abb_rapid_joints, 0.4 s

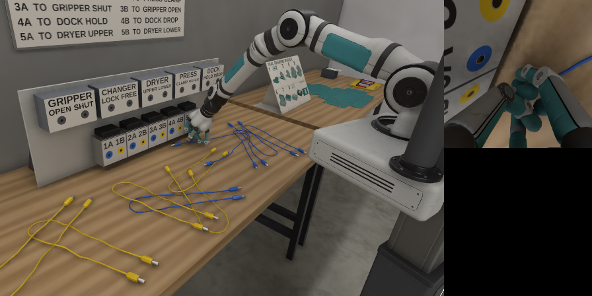R joints -10 70 69 -146 -15 -11, 806 170 20, 45 22 -87, -89 21 -40, 27, tips 0 29 99, 8 -3 147, 16 22 108, -5 6 146, 14 5 119. Torso joints 784. Base. Camera -252 791 593, 71 -54 -45, -57 -82 9
MoveAbsJ [-10.1,69.7,68.9,-146.1,-14.7,-11.3], vmax, fine, tool0;
g_MoveTo 26.5;
Set_thumb [0.0,28.6,98.5];
Set_index [8.1,-2.9,146.8];
Set_middle [15.8,22.1,108.1];
Set_ring [-4.7,6.5,146.4];
Set_little [14.3,4.7,118.6];
Set_torso [784.1];
Set_base [0.0,0.0,0.0];

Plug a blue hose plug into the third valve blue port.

MoveAbsJ [-10.2,70.2,68.6,-145.5,-14.4,-11.8], vmax, fine, tool0;
g_MoveTo 25.9;
Set_thumb [0.0,27.9,100.4];
Set_index [7.5,-1.3,146.5];
Set_middle [15.6,22.2,108.2];
Set_ring [-4.1,5.9,145.5];
Set_little [15.6,5.4,116.4];
